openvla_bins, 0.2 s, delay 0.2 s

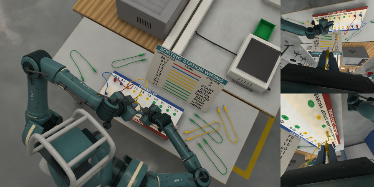R 5 93 1376, -50 -18 84, -64 74 -22, 12. L -27 41 1037, 40 -7 92, -62 -75 22, 11. Base. Camera 1511, 1 -28 -96

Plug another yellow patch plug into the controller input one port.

130 126 130 128 127 125 0 128 128 132 128 128 129 0 128 128 128
